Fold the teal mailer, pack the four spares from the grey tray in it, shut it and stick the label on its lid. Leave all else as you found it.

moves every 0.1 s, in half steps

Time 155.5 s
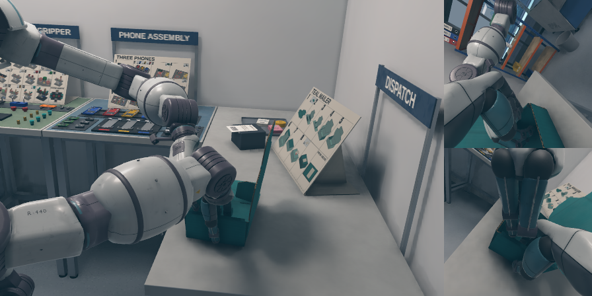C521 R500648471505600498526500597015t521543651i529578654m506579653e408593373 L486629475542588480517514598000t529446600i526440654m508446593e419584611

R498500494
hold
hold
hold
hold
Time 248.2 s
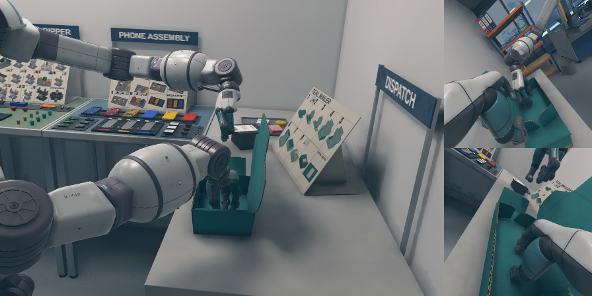C521 R504648498507600503543494590036t521529654i530586654m506586654e418594387 L504612550508594468500532595025t524474633i525410635m509446592e404572634

L504494613478506492500e460514527
L506492611478508492500e470510520
L507494610478508492500e479510512
Rt504502500 L508494612477506491500e488508507
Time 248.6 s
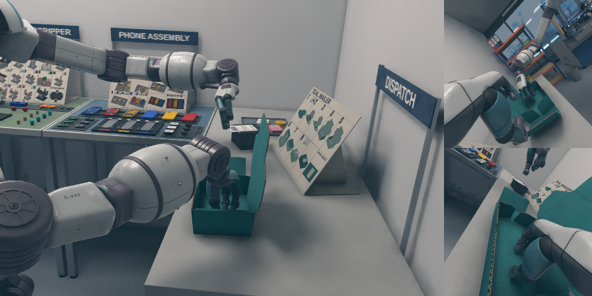C521 R504648498507600503543494590036t521530653i530586654m506586654e418594387 L505609572512587452508547588025t524474633i525410635m509446592e397574639

L508494602478506492500e496506501
L506498565486504496500
L505504522
hold
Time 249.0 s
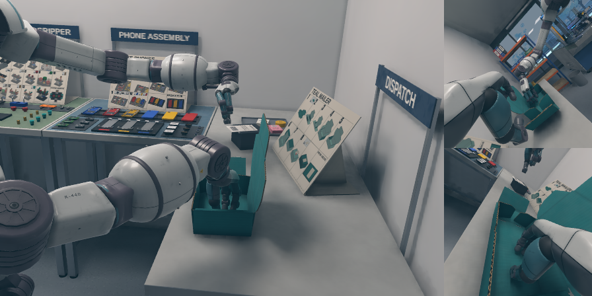C521 R504648498507600503543494590036t521529653i530586654m506586654e418594387 L506608583514582444512554583025t524474633i525410635m509446592e396575639

L504504499
hold
hold
L503506503
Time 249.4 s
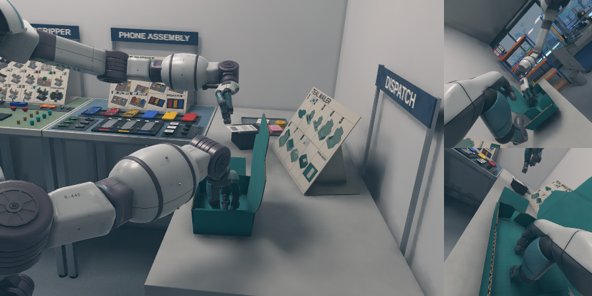C521 R504648498507600503543494590036t521530653i530586654m506586654e418594387 L506608583514582445511554583025t524474633i525410635m509446592e397575639

L505506503
hold
hold
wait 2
Lt500503504i499496506m500499505
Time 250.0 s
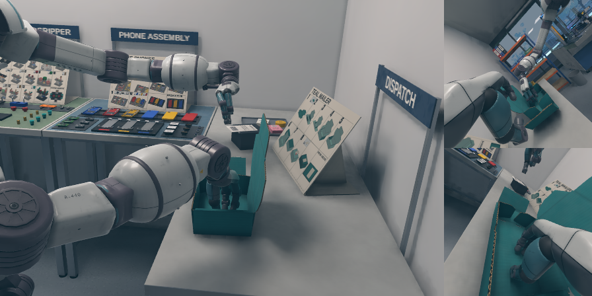C521 R504648498507600503543494590036t521530653i530586654m506586654e418594387 L506608583514582445511554583026t524474633i525409635m509446593e397575639

Lt500513515i500483516m499494526
Lt502527519i502470518m497467552
Lt499531513i504472510m497438552
Lt498525503i505481501m499435530
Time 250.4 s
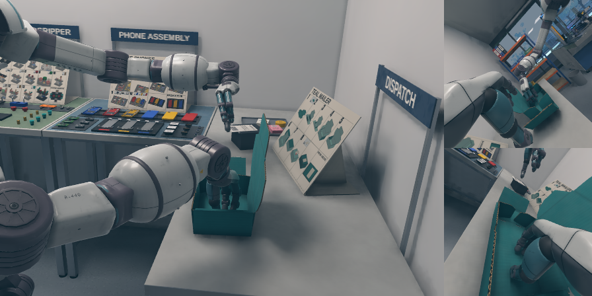C521 R504648498507600503543494590036t521530653i530586654m506586654e418594387 L506608583514582445511554583084t525500653i526378655m505413647e397575639

Lt497513499i504492499
Lm500482500
hold
hold
hold
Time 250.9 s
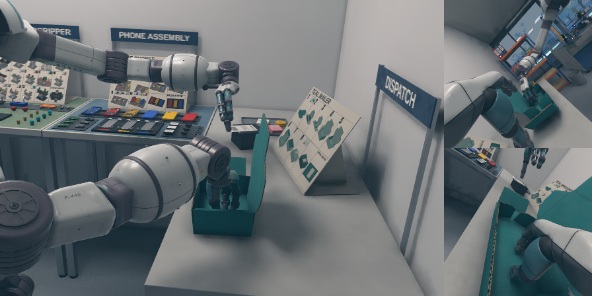C521 R504648498507600503543494590036t521530653i530586654m506586654e418594387 L506608583514582445511554583119t522514652i530370653m505370655e397575639

hold
Lt500498501i500506501m500502500
Lt500495501i500509501m500505499
Lt500492501i500510500m500509499
Lt500489501i500509500m500510500
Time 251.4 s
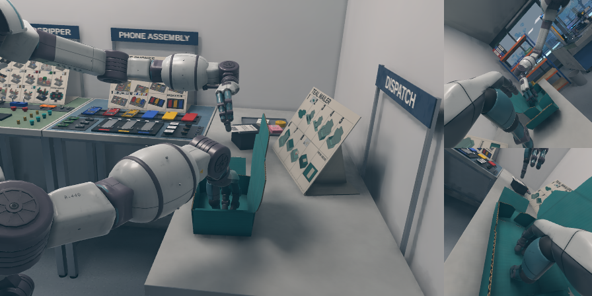C521 R504648498507600503543494590036t521530653i530586654m506586654e418594387 L506608583514582445511554583108t522508653i530382654m505378654e397575639

Lt499489501i500510500m500510501
Li500510500m500510500
Rt503503499 Lt500497498i500510500m500511500
Lt500498498i500510500m500511500
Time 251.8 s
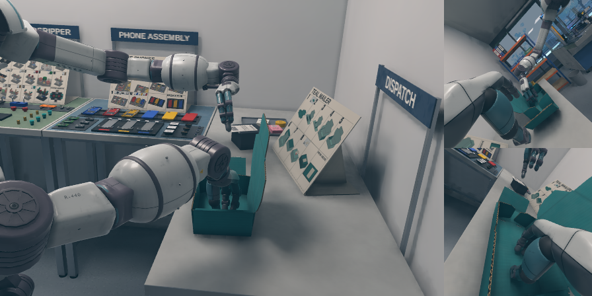C521 R504648498507600503543494590036t521530653i530586654m506586654e418594387 L506608583514582445511554583084t522498654i530395654m506391654e397575639

Rt503503500 Lt500495499i500511500m500511500
Lt500492500i500511500m500510500
Lt500490500i500505500m500510500
Lt500489500i500505500m500505500
